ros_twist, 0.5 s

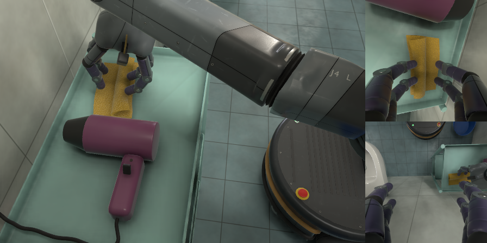R 730 -10 1101, 0 0 -100, 0 100 0, 151, tips 22 -87 176, 22 87 176, -22 87 176, -22 -87 176. L 758 231 843, 30 4 -95, 94 13 31, 41, tips 22 30 176, 22 -30 176, -22 -30 176, -22 30 176. Camera 538 698 1356, 9 -58 -81, -99 -15 -1

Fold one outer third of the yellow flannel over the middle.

right_twist: {linear: {x: 0.000, y: 0.000, z: 0.000}, angular: {x: 0.00, y: 0.00, z: 0.00}}
right_gripper: {position: 0.151}
right_thumb: {thumb_x: 0.000, thumb_y: 0.000, thumb_z: 0.000}
right_index: {index_x: 0.000, index_y: 0.000, index_z: 0.000}
right_middle: {middle_x: 0.000, middle_y: 0.000, middle_z: 0.000}
right_ring: {ring_x: 0.000, ring_y: 0.000, ring_z: 0.000}
left_twist: {linear: {x: 0.005, y: 0.001, z: -0.007}, angular: {x: -0.02, y: 0.18, z: 0.00}}
left_gripper: {position: 0.043}
left_thumb: {thumb_x: 0.000, thumb_y: 0.003, thumb_z: 0.000}
left_index: {index_x: 0.000, index_y: -0.003, index_z: 0.000}
left_middle: {middle_x: 0.000, middle_y: -0.004, middle_z: 0.000}
left_ring: {ring_x: 0.000, ring_y: 0.003, ring_z: 0.000}
